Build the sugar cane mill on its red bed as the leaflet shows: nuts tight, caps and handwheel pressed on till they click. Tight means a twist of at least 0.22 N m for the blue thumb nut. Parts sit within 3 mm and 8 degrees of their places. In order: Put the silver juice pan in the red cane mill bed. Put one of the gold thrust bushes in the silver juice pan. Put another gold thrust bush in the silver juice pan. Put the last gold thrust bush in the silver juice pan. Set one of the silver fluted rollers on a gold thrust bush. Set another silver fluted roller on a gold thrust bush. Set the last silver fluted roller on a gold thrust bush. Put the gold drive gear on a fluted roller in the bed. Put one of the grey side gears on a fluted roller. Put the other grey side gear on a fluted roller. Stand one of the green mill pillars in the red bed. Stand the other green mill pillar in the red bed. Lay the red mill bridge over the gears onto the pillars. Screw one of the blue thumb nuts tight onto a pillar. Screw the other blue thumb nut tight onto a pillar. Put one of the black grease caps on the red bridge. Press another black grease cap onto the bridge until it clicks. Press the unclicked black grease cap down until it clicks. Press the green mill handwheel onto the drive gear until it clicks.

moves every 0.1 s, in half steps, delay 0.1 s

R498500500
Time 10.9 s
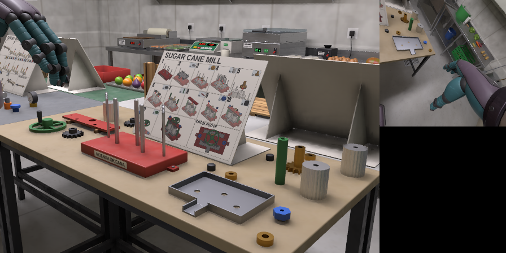C517 R442525390500600500600500491096t515488623i521606624m504606625r487607622l472604602e367431450

B501498502
B504492508
B509484516
B515475524
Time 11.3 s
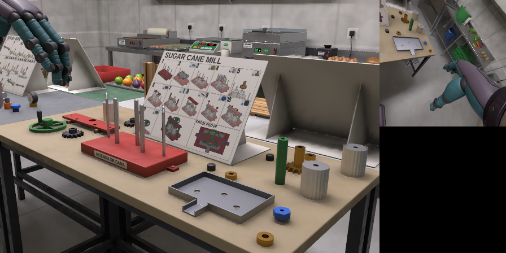C517 R444525390500600500600500493096t515488623i521606624m504606625r487607622l472604602e369431447

B520467532
B524460539
B527454546
B531449551
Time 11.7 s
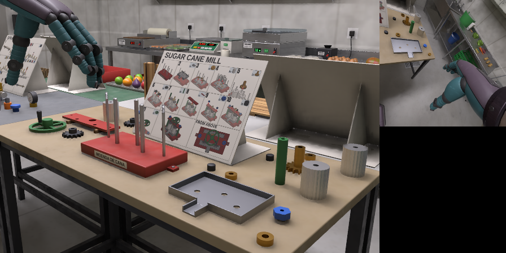C517 R459525384500600500600500503096t515488623i521606624m504606625r487607622l472604602e378431434

B534445556
B537441559
B538438562
B539437563
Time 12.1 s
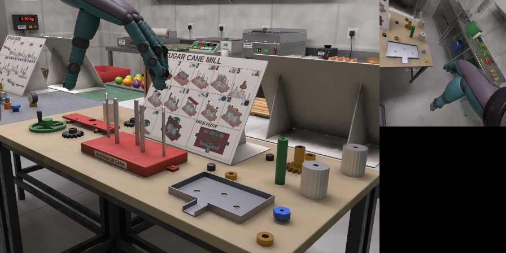C517 R484525379500600500598500520096t515488623i521606624m504606625r487607622l472604602e395431415

B539437563
B539438562
B537440561
B535443558
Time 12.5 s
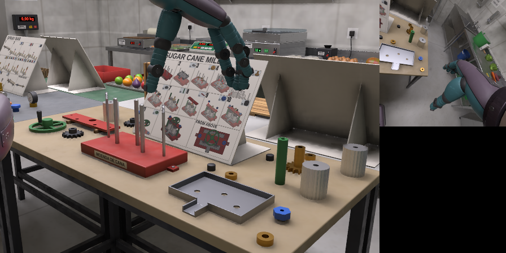C517 R510526379500600500593500537096t515488623i521606624m504606625r487607622l472604602e417431398

R498498502 B532447553
B529452548
B526458542
B521465535
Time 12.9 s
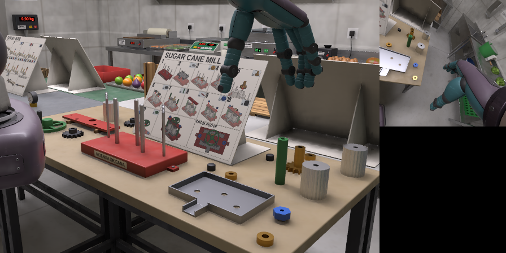C517 R531526382500600500587500550096t515488623i521606624m504606625r487607622l472604602e435431388

B516472528
B511480520
B507488512
hold
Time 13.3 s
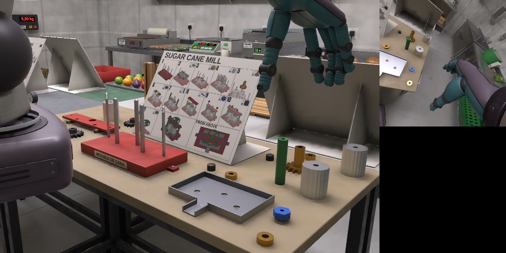C517 R540525384500600500584500555096t515488623i521606624m504606625r487607622l472604602e444431385

hold
hold
hold
hold
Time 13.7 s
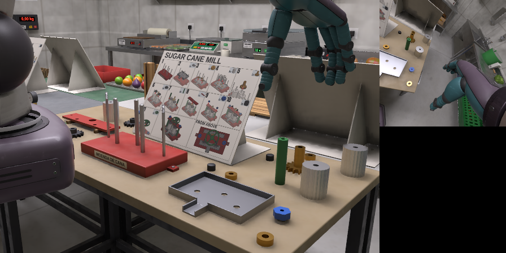C517 R540525385500600500583500555096t515488623i521606624m504606625r487607622l472604602e444431385

hold
R496506502500498502500
R494516510498496508500
R488532520496494514500
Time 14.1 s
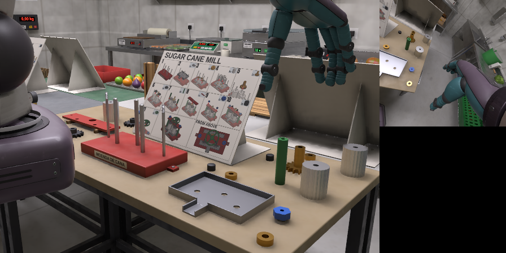C517 R539526385498600500583501556096t515488623i521606624m504606625r487607622l472604602e445431385

R484548530494492520500e532506494
R478562538490490526500e542508490
R470576546488486532500e554512486
R464584552486484536500e564516484
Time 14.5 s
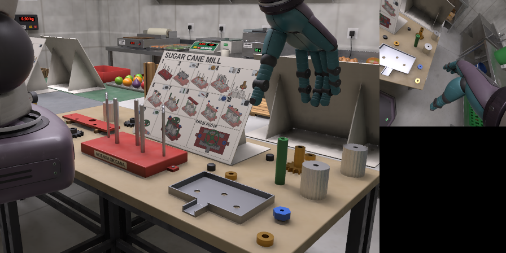C517 R536536391485599494579516560096t515488623i521606624m504606625r487607622l472604602e451432383

R460590558484480538500e572522482
R456592560482480536500e578526480
R454592562480478534500e584532476
R454588566478476530500e586538474
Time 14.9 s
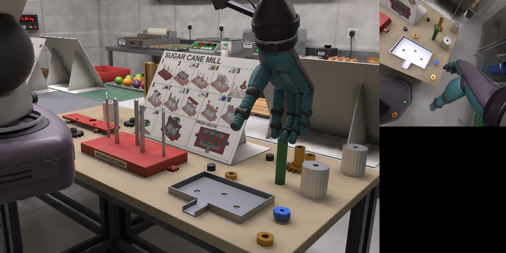C517 R528551400465592482565538565096t515488623i521606624m504606625r487607622l472604602e464436380

R458582570480474524500e590546472
R464574576482474516500e588552470
R470566580486476510500e588558468
R478556588490478502500e584562468
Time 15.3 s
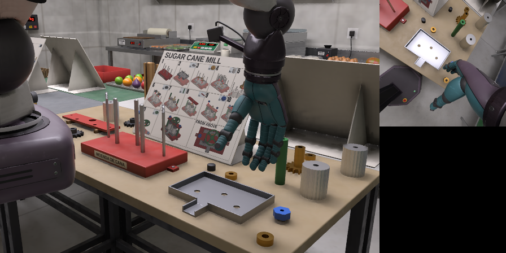C517 R521564412458584466550553569096t515488623i521606624m504606625r487607622l472604602e479444375

R486546594498482496500e580568468
R492534600504484488500e574570466
R500522604510488484500e568572466
R504508608516492482500e562572468
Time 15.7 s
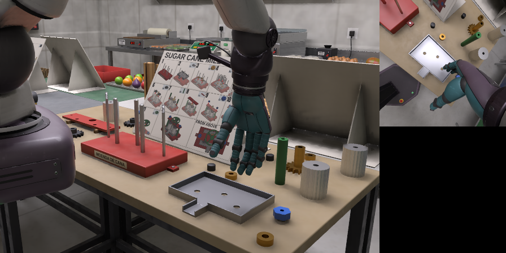C517 R520571429465586462544551574096t515488623i521606624m504606625r487607622l472604602e492456369

R510496606520496480500e556570470
R512486600524500480500e548568472
R514478592524502482500e540562476
R514472582524504484500e532556480
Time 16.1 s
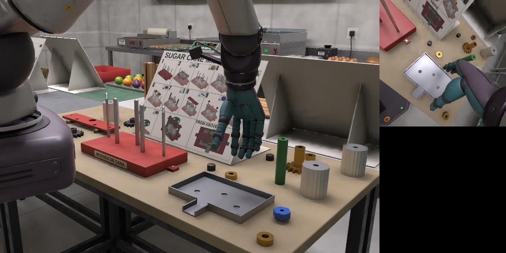C517 R523570447475593472548537579096t515488623i521606624m504606625r487607622l472604602e501467365

R514470570522506486500e526548482
R512472556520506488500e520540484
R510478540516506492500e516530488
R506484524512504494500e510520492
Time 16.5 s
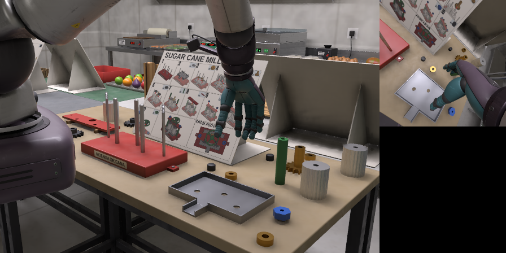C517 R526566458481597484553524581096t515488623i521606624m504606625r487607622l472604602e505475362

R502490512
R500496504
hold
hold
hold
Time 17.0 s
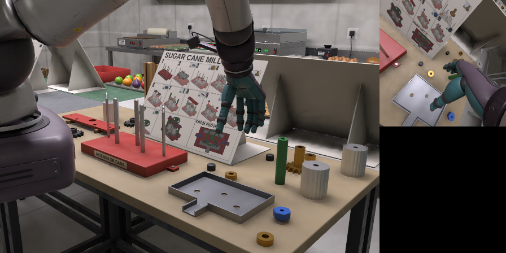C517 R526565459482598487554521581096t515488623i521606624m504606625r487607622l472604602e505476362

hold
R496498498
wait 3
R498504498t500504501i500496501m500495500r500495500l500497502
R496514498500498500500t500511501i500488501m500488500r500488500l500491505
R496538500i500486501m500488500r500488500
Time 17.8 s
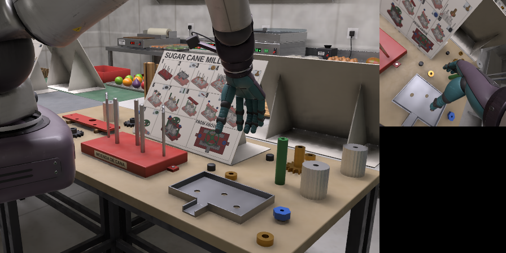C517 R526565459482598487554521581096t515490624i521603625m504603625r488604622l472603603e505476362

R496560500t500513500i500488500m500488500r500488500l501491504
R498580500t500512500i500489500m500488500r500488500l501490503e524536522
R498588498t500513500i500489500m500488500r500488500l501490502e524538522
R498582498t500513500i500489500m500488500r500488500l500486501e524540522
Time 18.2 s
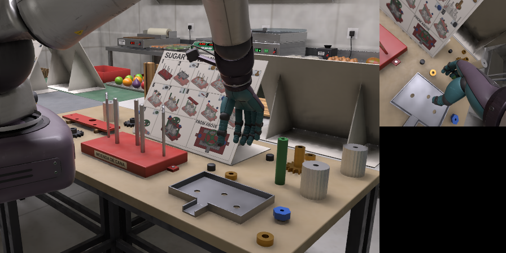C517 R526576459482598487554521582065t515506624i521586626m504587625r488587622l473589609e509481365

R498568498t500511500i500489500m500488500r500488500l500488500e518530520
R498548500t500510500i500488500m500488500r500488500l500489500e514524514
R498532498t500509500i500487500m500488500r500488500l500489500e510520510
R500516498t500509500m500489500r500489500l500489500
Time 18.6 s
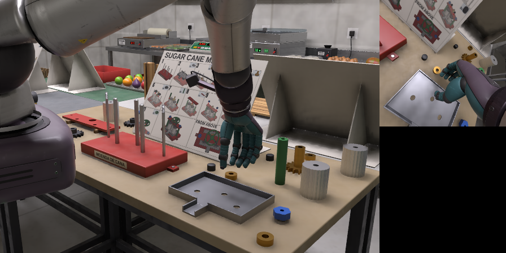C517 R526587459482598487554521582037t515520624i521571626m504572625r488572622l473574609e511485367

Rt500510500i500494500m500495500r500495500l500495500
Rt500500499m500499500r500496500l500496500
R498500500t501510497i500492498m500496499
Rt500503500i500499500m500498500
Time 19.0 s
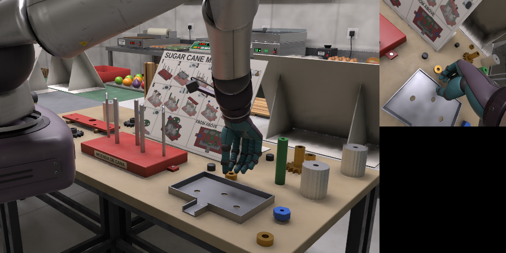C517 R526588459482598487554521582021t515528624i521563626m504565625r488564622l473566609e512486367

Rt501509498i500495498m500497499
R498496498t501517495i499492497m500496498
R498486498t500501500i500499500m500499500
R498474498t500504499i500499500m500498500
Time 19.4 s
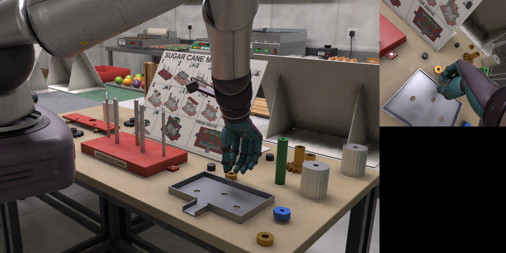C517 R526588459482598487554521582001t516542621i520555623m504560624r488563622l472565609e512485367

R498458500t499489503i501507502m500503501
R498446500t499492503
R498442500e486476488
R498448498t500497501e486480486
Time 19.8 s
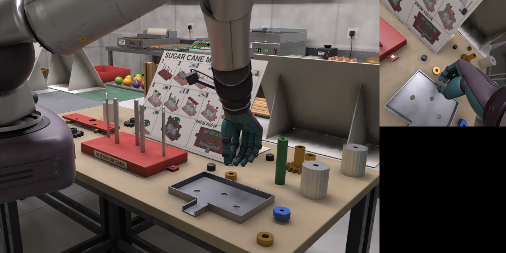C517 R526582459483598487554521582014t515532624i521561625m504562625r488563622l473565609e509481365

R498464498e492490492
Re496496496
hold
hold
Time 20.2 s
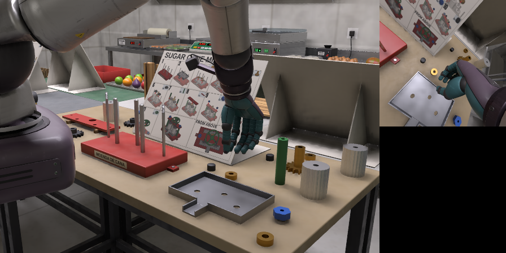C517 R526576459483598487554521582016t515531624i521562625m504563625r488563622l473565609e508480364

hold
R502488498
R510456496500502498500
R520408490500504498500e474466476
R518376486e464456468
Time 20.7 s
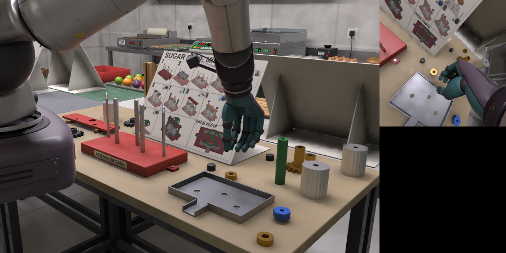C517 R527572459483598487554520582016t515531624i521562625m504563625r488563622l473565609e506477363

R512384484500502500500
R504424490
hold
hold
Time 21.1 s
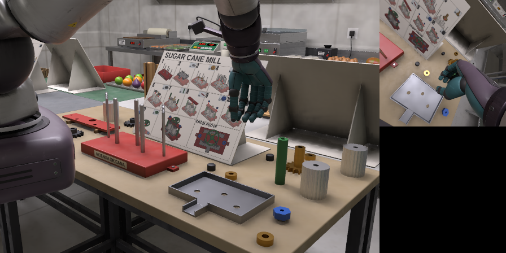C517 R529555457483598487555520581016t515531624i521562625m504563625r488563622l473565609e502472358

hold
hold
R496494498
hold
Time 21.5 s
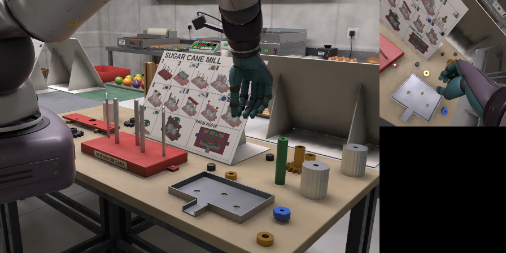C517 R529555457483598487555521581016t515531624i521562625m504563625r488563622l473565609e502472358

R498512498
R498540498500502502500
R498576498e524530514
R498602498e530540518
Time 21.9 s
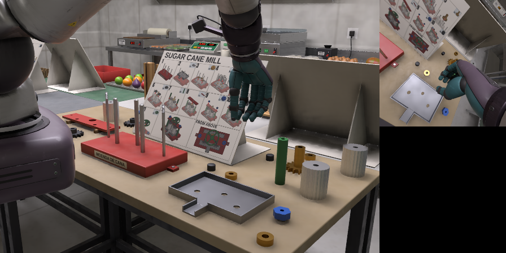C517 R529560457482597487556521580016t515531624i521562625m504563625r488563622l473565609e503473359

R496616498e534546524
R496618500e534546528
R496604500e530544526
R498586498
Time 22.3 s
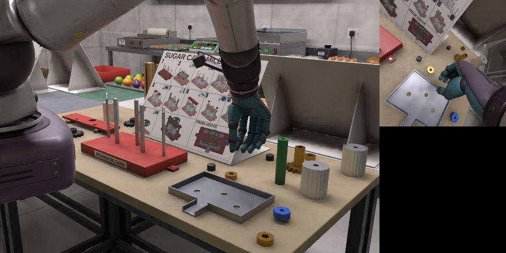C517 R529579457481597487556521580016t515531624i521562625m504563625r488563622l473565609e509481363

R498562498
R498540498
R498522500
hold
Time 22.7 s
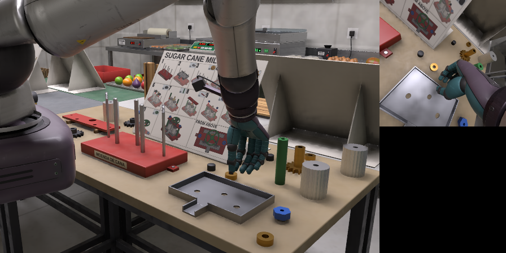C517 R529588457482597487556521580016t515531624i521562625m504563625r488563622l473565609e511485366

hold
hold
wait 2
R498518500
R498536500500498498500r500498500l500498500
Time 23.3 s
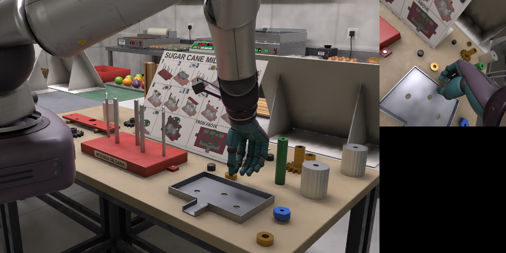C517 R529589457482597487556521580016t515531624i521562625m504563625r488563622l473565609e511485366

R498548500t500507499i500498500m500499500e514530512
R500542500t500505500i500496500m500496500r500495500l500495500
R500528498i500496500r500494500l500495500
R500514498t500503500i500496500m500496500r500494500l500495500
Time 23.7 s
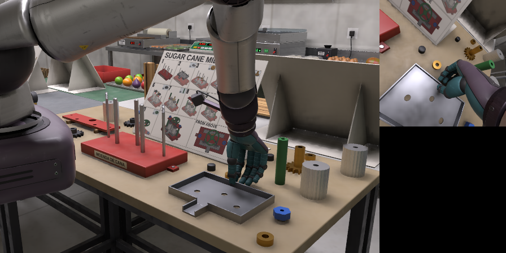C517 R529596457483598487555521581008t515536624i521559625m504560625r488558622l472560609e513489368

Rt500504500i500496500m500496500r500494500l500494500
Ri500496500m500496500r500495500l500495500
Rt500502500i500495500m500496500l500496500
Rt500498500i499500500m500496500
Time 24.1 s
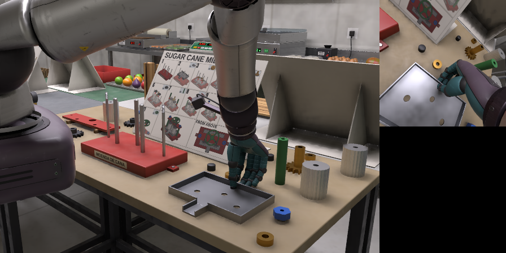C517 R529597457483598487555521581002t515538625i521555626m504555625r487551622l472554609e513490368

Ri500501500m500496501
Rt501512496i499493498m500499499r500498500l500498500
Rt503530487i499484493m500495496
Rt506542475i498476488m501491493
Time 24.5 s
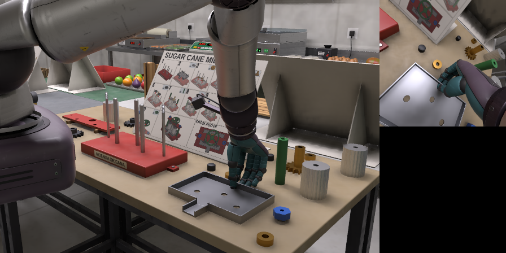C517 R529597457483598487555521581000t515540624i521554626m504553624r487550622l472552609e513490368

R498496500500500502500t506542474i498475487m501489494r501493497
R498490500498500502500m501490495r501492496
R498478500496500506500r501493496
R500466500494500508500i498475486r501495497
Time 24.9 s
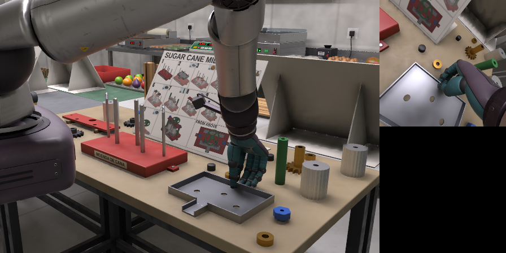C517 R529596457481597486555522581000t516541624i521554625m505552624r487549622l472551609e513489368

R500450500494500508500r501496498
R500436500
R500412500e482466482
R498390500e476456476
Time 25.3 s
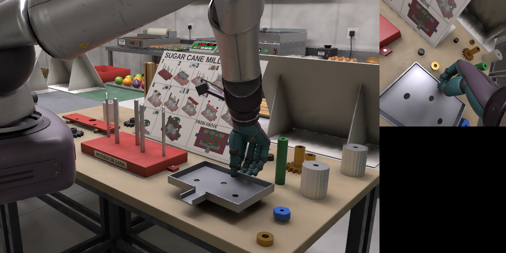C517 R529587457478596484554525580000t516540624i521554625m505552624r487548621l472551609e511485366

R496372502e470450474
R490364506e468446482
R480366520e468446494
R464374536e472446514
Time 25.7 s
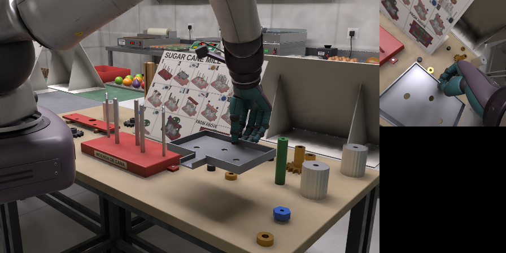C517 R528565458479596484554525580000t516541624i521553625m505552624r487548621l472551609e506476362

R444396558e480450536
R426424578
R412454592
R406476598e498472592
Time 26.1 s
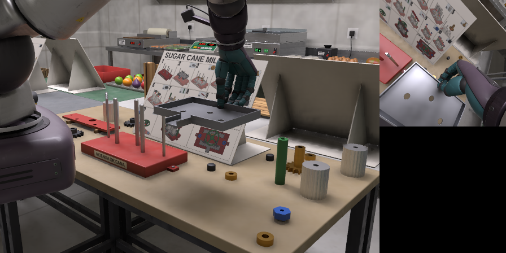C517 R518551470479596484554525580000t516541624i521553625m505552624r487548621l472551609e502467370

R402490600e500482598
R402496600498498502500
R404496600t504541474i498475486m500491496r502496498
R404496600e492494608
